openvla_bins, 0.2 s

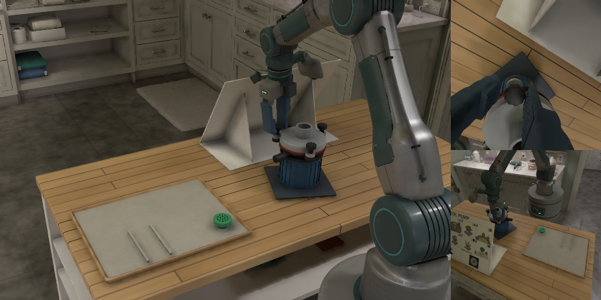R 153 -72 1466, 8 82 56, 72 -44 54, 34. Camera 805, 2 -88 -48

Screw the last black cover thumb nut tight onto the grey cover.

124 127 130 130 51 86 95
